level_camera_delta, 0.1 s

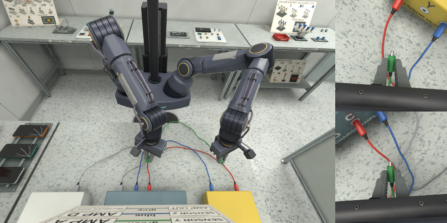R -49 606 245, -9 98 -18, -90 0 44, 13. L 254 608 245, 9 98 -18, -89 0 -46, 13. Base. Camera 1490, 4 77 63, 100 -5 0

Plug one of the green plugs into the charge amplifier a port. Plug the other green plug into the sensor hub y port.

R557500467500480499487 L500500467499519500487 B500500500
